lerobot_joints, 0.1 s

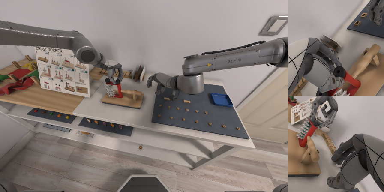R joints 94 64 -94 125 -151 32 -100, 577 -52 134, 31 28 -91, 66 62 42, 40, tips 14 23 134, 26 79 135, 7 79 136, -11 43 71. L joints 105 69 -106 103 -86 35 -155, 619 158 163, 0 0 -100, -84 54 0, 21, tips 15 -31 134, 26 -70 136, 6 -66 135, -11 -46 60. Torso joints 631. Base. Head 0 46. Camera 136 0 531, 70 0 -72, 0 -100 0
{"right_j1.pos": 94.4, "right_j2.pos": 64.2, "right_j3.pos": -93.7, "right_j4.pos": 124.6, "right_j5.pos": -151.2, "right_j6.pos": 32.3, "right_j7.pos": -99.6, "right_grip.pos": 38, "right_thumb_x.pos": 14.0, "right_thumb_y.pos": 22.8, "right_thumb_z.pos": 134.2, "right_index_x.pos": 25.9, "right_index_y.pos": 78.8, "right_index_z.pos": 135.4, "right_middle_x.pos": 6.7, "right_middle_y.pos": 78.6, "right_middle_z.pos": 135.8, "right_ring_x.pos": -10.8, "right_ring_y.pos": 43.1, "right_ring_z.pos": 71.3, "left_j1.pos": 104.8, "left_j2.pos": 68.5, "left_j3.pos": -105.8, "left_j4.pos": 103.4, "left_j5.pos": -86.4, "left_j6.pos": 35.4, "left_j7.pos": -155.0, "left_grip.pos": 20, "left_thumb_x.pos": 15.3, "left_thumb_y.pos": -31.0, "left_thumb_z.pos": 134.3, "left_index_x.pos": 26.2, "left_index_y.pos": -69.5, "left_index_z.pos": 135.9, "left_middle_x.pos": 6.1, "left_middle_y.pos": -66.2, "left_middle_z.pos": 135.2, "left_ring_x.pos": -11.0, "left_ring_y.pos": -46.5, "left_ring_z.pos": 60.1, "t1.pos": 630.7, "forward.pos": 0.0, "left.pos": 0.0, "turn_left.pos": 0.0, "pan.pos": 0.1, "tilt.pos": 45.7}

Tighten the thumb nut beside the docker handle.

{"right_j1.pos": 94.4, "right_j2.pos": 64.2, "right_j3.pos": -93.8, "right_j4.pos": 124.6, "right_j5.pos": -151.2, "right_j6.pos": 32.3, "right_j7.pos": -99.6, "right_grip.pos": 39, "right_thumb_x.pos": 14.1, "right_thumb_y.pos": 22.3, "right_thumb_z.pos": 134.2, "right_index_x.pos": 25.9, "right_index_y.pos": 78.8, "right_index_z.pos": 135.4, "right_middle_x.pos": 6.7, "right_middle_y.pos": 78.6, "right_middle_z.pos": 135.7, "right_ring_x.pos": -10.8, "right_ring_y.pos": 43.1, "right_ring_z.pos": 71.4, "left_j1.pos": 104.8, "left_j2.pos": 68.5, "left_j3.pos": -105.8, "left_j4.pos": 103.4, "left_j5.pos": -86.4, "left_j6.pos": 35.4, "left_j7.pos": -154.9, "left_grip.pos": 18, "left_thumb_x.pos": 15.3, "left_thumb_y.pos": -30.4, "left_thumb_z.pos": 134.8, "left_index_x.pos": 26.2, "left_index_y.pos": -69.5, "left_index_z.pos": 135.9, "left_middle_x.pos": 6.1, "left_middle_y.pos": -66.2, "left_middle_z.pos": 135.2, "left_ring_x.pos": -11.0, "left_ring_y.pos": -45.9, "left_ring_z.pos": 60.3, "t1.pos": 630.7, "forward.pos": 0.1, "left.pos": 0.2, "turn_left.pos": 0.0, "pan.pos": 0.2, "tilt.pos": 45.6}
